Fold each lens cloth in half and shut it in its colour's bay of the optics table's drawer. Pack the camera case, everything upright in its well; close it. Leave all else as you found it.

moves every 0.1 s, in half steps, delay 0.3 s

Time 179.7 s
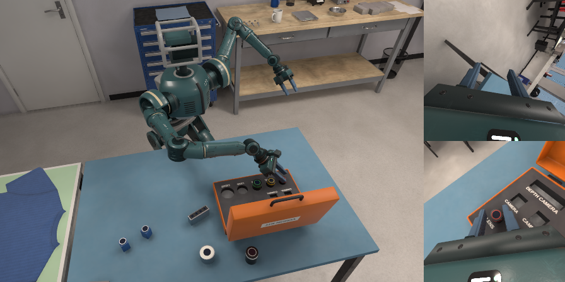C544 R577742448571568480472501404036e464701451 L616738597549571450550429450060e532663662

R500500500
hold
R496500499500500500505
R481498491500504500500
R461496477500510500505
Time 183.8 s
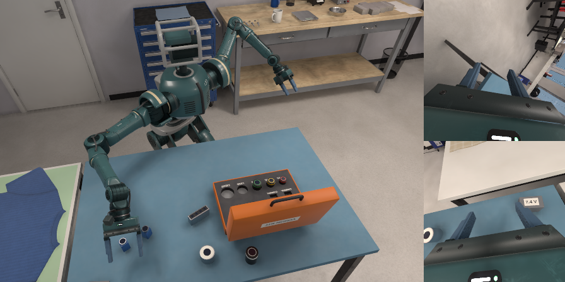C544 R423732352514565425402500482089e379703459 L616738597549571450550429450060e533663662

R436528459500510500500
R457546468498508500500
R478546484
R495534495
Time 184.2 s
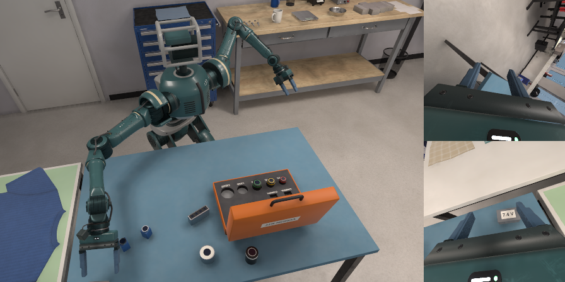C544 R403734339505565424400501494092e386703454 L616738597549571450550429450060e533663662

R500518500
hold
hold
hold
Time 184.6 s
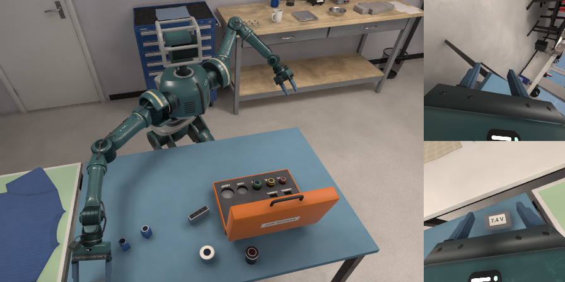C544 R399743336504564423400501496092e388705453 L616738597549571450550429450060e533663662

R500510500500500500503
R500522500500500500496
R500532498
R503538496500500500497
R503542496
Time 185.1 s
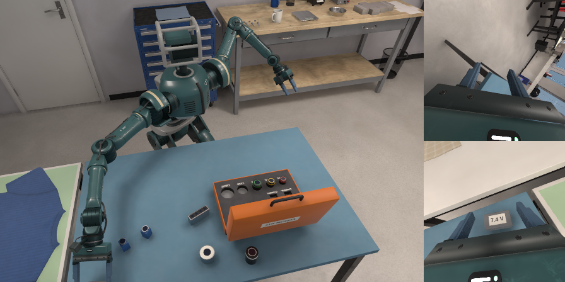C544 R399745336503564423400501496094e388706453 L616738597549571450550429450060e533663662

R500542498
R498530500
R500518500
hold
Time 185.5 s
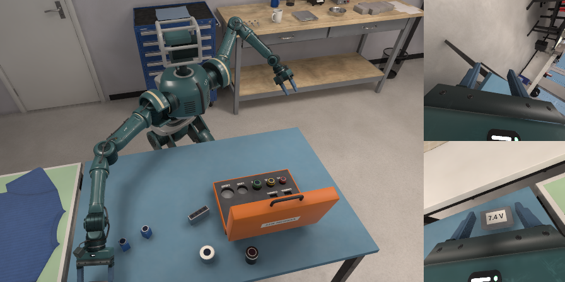C544 R399753336503564423400501496087e390708452 L616738597549571450550429450060e533663662

hold
hold
R500500500500502500460
R500500500500502500460
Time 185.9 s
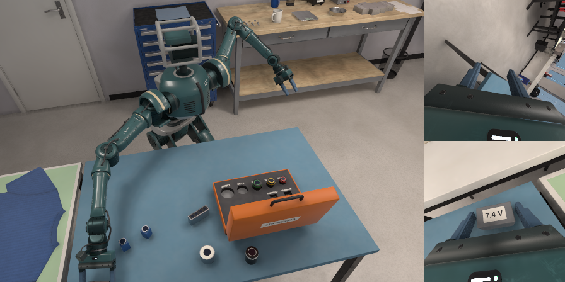C544 R399756336503564423400501496087e391709451 L616738597549571450550429450060e533663662

R500500500500500500460
R500500500500500500460
R500500500500500500490
R500500500500500502490
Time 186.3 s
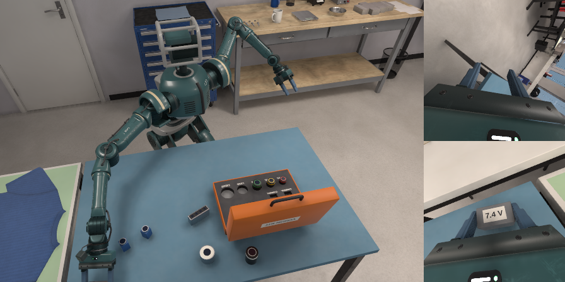C544 R399756336503564423400501497072e391709451 L616738597549571450550429450060e533663662

R500500500500500502490
hold
hold
hold
hold
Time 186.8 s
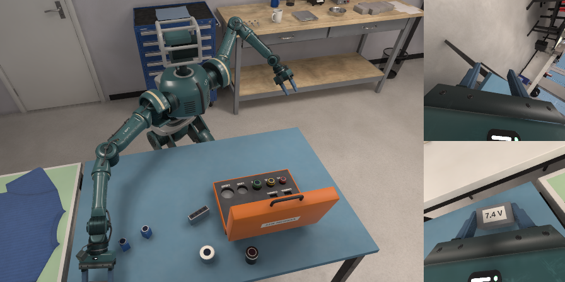C544 R399756336503564423400500497072e391709451 L616738597549571450550429450060e533663662

hold
R500480502
R504456503
R506432501
R510424502
R518432513
R530450525500498498500
